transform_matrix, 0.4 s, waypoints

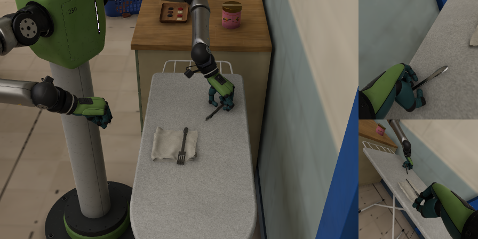R 411 -273 1041, 14 22 -97, 55 80 25, 0, tips 9 48 122, 21 46 124, 6 44 68, -10 42 60, -22 40 54. L 576 183 875, 1 0 -100, -100 7 -1, 13, tips 17 -27 106, 17 -67 107, 6 -44 74, -10 -41 66, -21 -39 60. Camera 1206 -1059 1924, -43 65 -62, 84 54 -1
right matrix: -0.825 0.548 0.136 0.411 0.565 0.797 0.215 -0.273 0.010 0.254 -0.967 1.041; gripper: 0.000; thumb: 0.009 0.048 0.122; index: 0.021 0.046 0.124; middle: 0.006 0.044 0.068; ring: -0.010 0.042 0.060; little: -0.022 0.040 0.054
left matrix: -0.072 -0.997 0.005 0.576 -0.997 0.072 -0.001 0.183 0.001 -0.005 -1.000 0.875; gripper: 0.013; thumb: 0.017 -0.027 0.106; index: 0.017 -0.067 0.107; middle: 0.006 -0.044 0.074; ring: -0.010 -0.041 0.066; little: -0.021 -0.039 0.060

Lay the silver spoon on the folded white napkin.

right thumb: 0.011 0.046 0.123; index: 0.022 0.048 0.124; ring: -0.010 0.041 0.060; little: -0.021 0.040 0.055
left matrix: -0.072 -0.997 0.004 0.576 -0.997 0.072 0.000 0.183 0.000 -0.004 -1.000 0.873; gripper: 0.007; thumb: 0.017 -0.032 0.106; index: 0.017 -0.062 0.108; ring: -0.010 -0.040 0.065
